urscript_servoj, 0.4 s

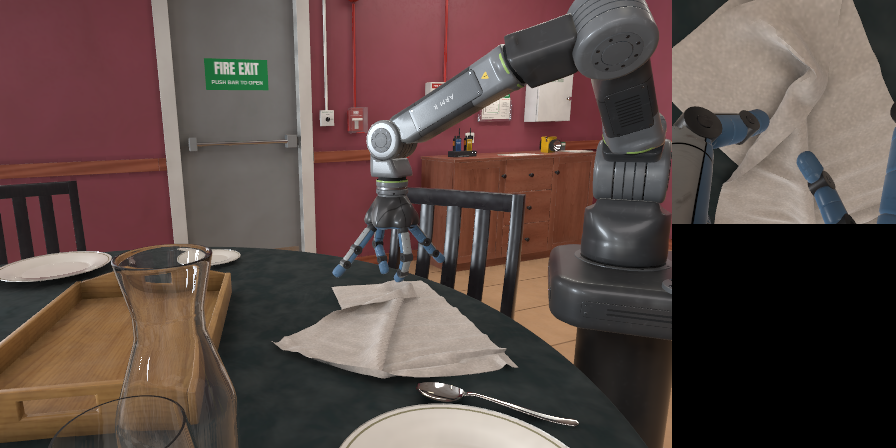R joints -80 47 -72 112 -127 -63 27, 428 176 67, 0 2 -100, -72 69 1, 39, tips 0 -27 147, 112 0 131, 0 27 147, -113 0 131. Camera 172 1019 347, 39 -90 -21, -92 -40 -2
servoj([-1.3883, 0.8246, -1.2629, 1.9571, -2.2162, -1.0964, 0.4792])
rq_move(190)
set_thumb([0.000, -0.027, 0.147])
set_index([0.112, 0.000, 0.131])
set_middle([0.000, 0.027, 0.147])
set_ring([-0.113, 0.000, 0.131])

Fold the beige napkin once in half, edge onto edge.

servoj([-1.3825, 0.7675, -1.3473, 2.1137, -2.2354, -1.0445, 0.4258])
set_thumb([0.000, -0.027, 0.146])
set_index([0.115, 0.000, 0.128])
set_ring([-0.115, 0.000, 0.130])
